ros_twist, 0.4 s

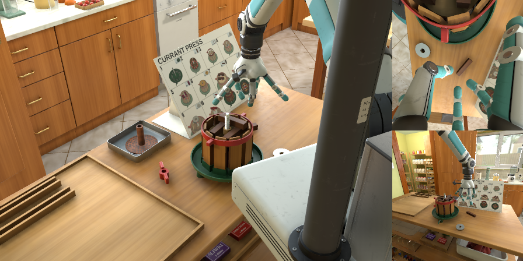R 659 -111 163, -2 1 -100, 95 -33 -2, 39, tips 0 -28 146, 113 -36 129, 16 23 146, -16 22 146, -111 -36 131. Base. Camera -372 504 847, 77 -32 -56, -40 -92 -3

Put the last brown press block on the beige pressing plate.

twist: {linear: {x: 0.093, y: -0.080, z: -0.198}, angular: {x: 0.01, y: -0.01, z: 0.62}}
gripper: {position: 0.039}
thumb: {thumb_x: 0.000, thumb_y: 0.000, thumb_z: 0.000}
index: {index_x: 0.000, index_y: 0.000, index_z: 0.000}
middle: {middle_x: 0.000, middle_y: 0.000, middle_z: 0.000}
ring: {ring_x: 0.000, ring_y: 0.000, ring_z: 0.000}
little: {little_x: 0.000, little_y: 0.000, little_z: 0.000}
cmd_vel: {linear: {x: 0.000, y: 0.000}, angular: {z: 0.000}}
